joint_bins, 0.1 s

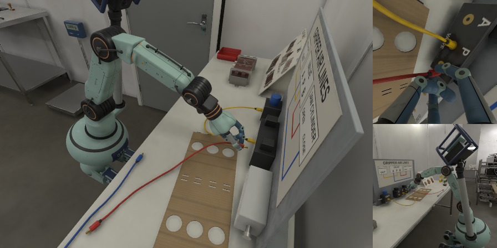R joints 5 9 88 15 28 -12, 669 -28 88, 67 4 -74, 74 -6 67, 20, tips 0 28 102, 12 1 145, -13 2 145. Torso joints 36. Base. Camera 678 -542 618, -29 68 -67, 92 40 1

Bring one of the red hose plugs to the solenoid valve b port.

129 130 131 140 122 121 9 128 128 128 128 128 128 128 128 128 128 128 128 128
